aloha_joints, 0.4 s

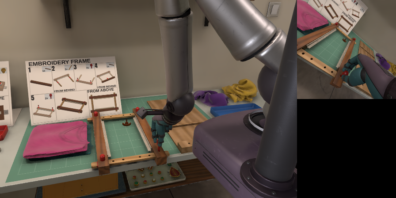R joints -56 47 -19 137 31 -32 22, 367 148 79, 3 0 -100, 99 -11 2, 8, tips 15 35 125, 24 57 125, 5 60 125, -10 43 56, -22 42 51. Torso joints 770. Base. Camera -244 441 538, 85 -35 -40, -37 -93 2
[-0.984, 0.825, -0.326, 2.392, 0.544, -0.554, 0.384, 0.09, 0.015, 0.035, 0.125, 0.024, 0.057, 0.125, 0.005, 0.060, 0.125, -0.010, 0.043, 0.056, -0.022, 0.042, 0.051, 0.770, 0.000, 0.000, 0.000]

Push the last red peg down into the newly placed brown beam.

[-0.982, 0.843, -0.318, 2.384, 0.546, -0.563, 0.391, 0.00, 0.015, 0.052, 0.119, 0.022, 0.051, 0.122, 0.005, 0.048, 0.119, -0.011, 0.042, 0.056, -0.021, 0.042, 0.051, 0.770, 0.000, 0.000, 0.000]
